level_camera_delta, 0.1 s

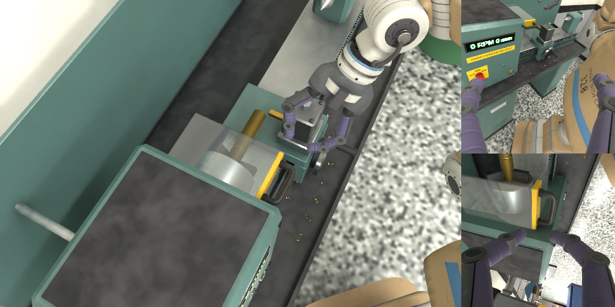R 103 615 327, -39 89 -25, 85 25 -46, 27, tips 0 -23 146, 0 21 147. L 236 555 -169, -21 39 90, 90 -28 34, 126, tips 0 75 146, 0 -74 147. Camera 1900, -2 90 44, 100 2 0

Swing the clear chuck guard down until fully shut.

R502471513502500498529t500480500i500521500 L500500501500500500500
